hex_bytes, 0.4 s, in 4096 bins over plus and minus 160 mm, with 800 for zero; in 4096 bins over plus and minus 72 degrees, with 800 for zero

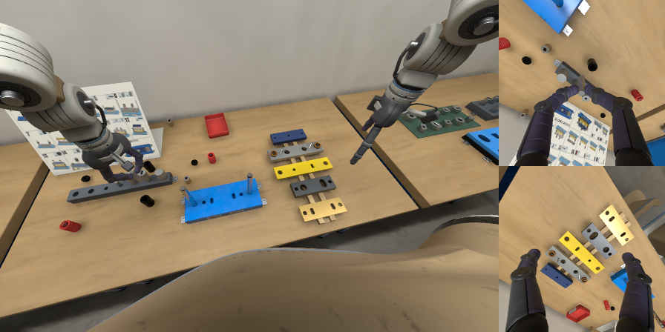R 322 363 322, 0 100 0, -53 0 -85, 126, tips 0 -74 146, 0 74 147. L -332 405 244, -12 99 8, -53 0 -85, 7, tips 0 12 146, 0 -12 147. Base. Head -13 56. Camera 598, 0 83 55, 100 0 0

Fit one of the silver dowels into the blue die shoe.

8047FD802800800800000800800800800800800BD06365DD800800800FFF800800800800800800800800800800800
